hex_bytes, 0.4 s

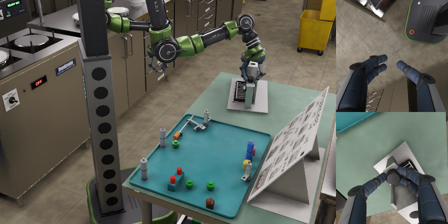R 362 716 1477, -1 100 1, -72 -2 69, 21, tips 0 -19 144, 12 19 146, -12 20 146. L -47 862 1907, 18 98 7, -93 19 -33, 20, tips 0 19 145, 12 -18 147, -12 -18 147. Base. Camera 1772, 0 51 86, 100 0 0

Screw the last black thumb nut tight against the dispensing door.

8048008008047FF8C8F5380080080080080D80980080080080A8037FC800800800D5B800800800800800800800800800800800800
